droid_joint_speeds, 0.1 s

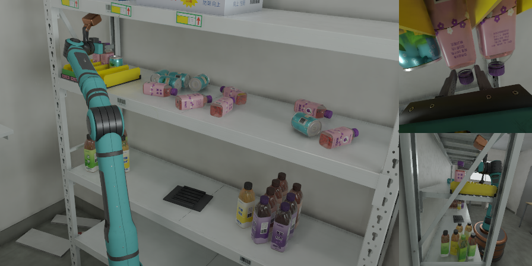R joints -49 14 64 -78 58 74, 752 519 650, 99 -12 -7, 12 99 1, 41. Base. Camera -874 -625 1043, 85 33 -40, 38 -92 5

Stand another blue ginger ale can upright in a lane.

[-0.09, -0.07, 0.01, 0.00, 0.10, -0.04, 0.63, 0.000, 0.000, 0.00]
